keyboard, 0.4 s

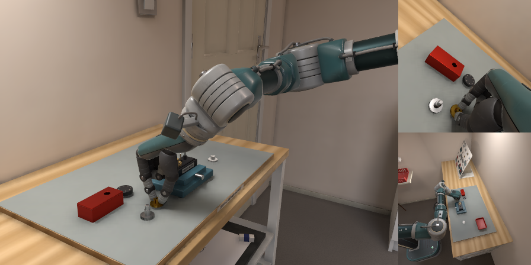R -69 286 534, -4 100 3, -86 -5 51, 0, tips 15 35 124, 16 55 126, 7 44 67, -10 41 60, -22 41 54. Base. Camera 318, 1 30 95, 100 -2 0

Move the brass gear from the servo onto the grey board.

> f2 thumb 1 1 0 index 0 1 1 middle 0 -1 2 ring 0 -1 2
